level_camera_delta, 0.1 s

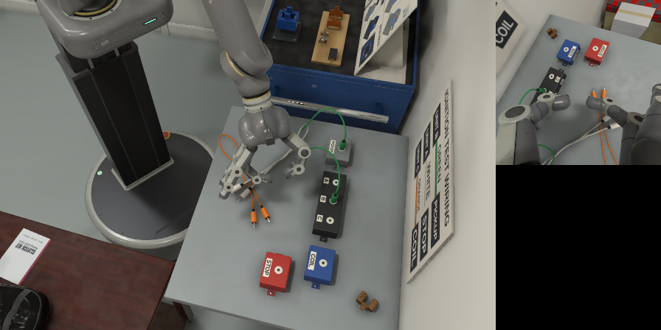R 54 830 515, 25 83 -49, -97 19 -17, 25, tips 0 -25 158, 30 125 157, 0 23 160, -30 125 157. Base. Camera 976, -2 83 55, 100 2 0

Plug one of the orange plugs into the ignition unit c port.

R483525506478493523500t500500500i500499500m500501500r500499500 B500500500
